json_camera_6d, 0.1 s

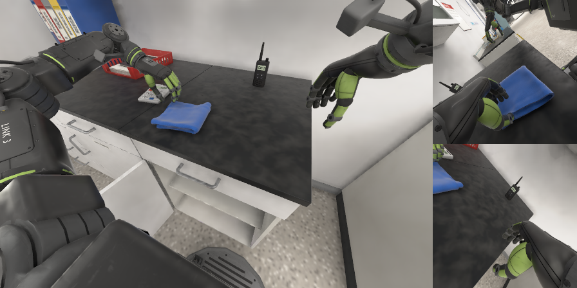R 235 -74 327, -1 70 71, 5 -71 70, 62, tips 15 8 124, 21 85 126, 4 85 125, -13 86 122, -27 88 109. L -177 -166 527, 21 73 65, -94 -3 34, 34, tips 15 -23 125, 21 -71 125, 4 -72 125, -13 -72 121, -28 -73 110. Camera 1195, 0 -70 -71
{"right": {"position": [0.235, -0.074, 0.327], "rotation": [-0.999, -0.040, 0.030, 0.050, -0.713, 0.700], "gripper": 0.062, "thumb": [0.015, 0.008, 0.124], "index": [0.021, 0.085, 0.126], "middle": [0.004, 0.085, 0.125], "ring": [-0.013, 0.086, 0.122], "little": [-0.027, 0.088, 0.109]}, "left": {"position": [-0.177, -0.166, 0.527], "rotation": [-0.267, 0.680, -0.683, -0.941, -0.033, 0.335], "gripper": 0.034, "thumb": [0.015, -0.023, 0.125], "index": [0.021, -0.071, 0.125], "middle": [0.004, -0.072, 0.125], "ring": [-0.013, -0.072, 0.121], "little": [-0.028, -0.073, 0.110]}}

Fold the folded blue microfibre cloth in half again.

{"right": {"position": [0.235, -0.074, 0.327], "rotation": [-0.999, -0.040, 0.030, 0.050, -0.713, 0.700], "gripper": 0.062, "thumb": [0.015, 0.008, 0.124], "index": [0.021, 0.085, 0.126], "middle": [0.004, 0.085, 0.125], "ring": [-0.013, 0.087, 0.122], "little": [-0.027, 0.088, 0.110]}, "left": {"position": [-0.181, -0.156, 0.547], "rotation": [-0.267, 0.682, -0.681, -0.939, -0.025, 0.343], "gripper": 0.029, "thumb": [0.015, -0.025, 0.125], "index": [0.021, -0.070, 0.125], "middle": [0.003, -0.072, 0.125], "ring": [-0.013, -0.070, 0.121], "little": [-0.028, -0.072, 0.110]}}
